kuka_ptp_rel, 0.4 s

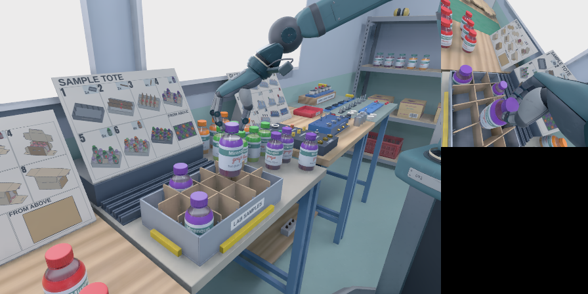R joints 29 17 101 26 0, 577 -264 215, -1 0 -100, 88 -48 -1, 28, tips 16 24 124, 21 67 126, 4 66 125. Torso joints 610. Base. Camera 888 293 412, -42 -83 -37, -90 44 3

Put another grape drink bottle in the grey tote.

PTP_REL {A1 -4.18, A2 8.64, A3 -12.66, A4 3.91, A5 0.06}
GRIP(13.0)
